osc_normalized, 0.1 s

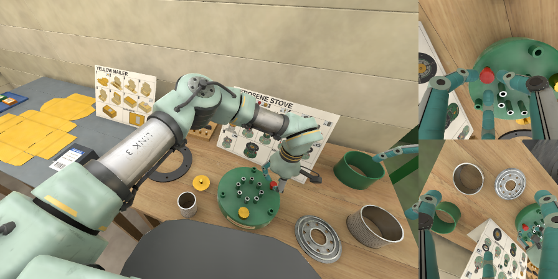R 378 -401 298, 0 0 -100, 1 100 0, 142, tips 0 -82 147, 71 41 147, -71 41 147. L 449 -156 109, 0 0 -100, -100 1 0, 32, tips 0 23 147, 21 -13 146, -21 -12 147. Base. Camera 105 12 641, 68 14 -72, 20 -98 0

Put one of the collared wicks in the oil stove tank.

[0.000, 0.000, 0.000, 0.000, 0.000, 0.000, -1.00, 0.000, 0.000, 0.000, 0.000, 0.000, 0.000, 0.000, 0.000, 0.000, 0.015, 0.086, 0.036, 0.000, -0.001, 0.088, 0.61, 0.000, 0.010, 0.001, 0.000, 0.000, 0.000, 0.000, 0.000, 0.000, 0.000, 0.000, 0.000]
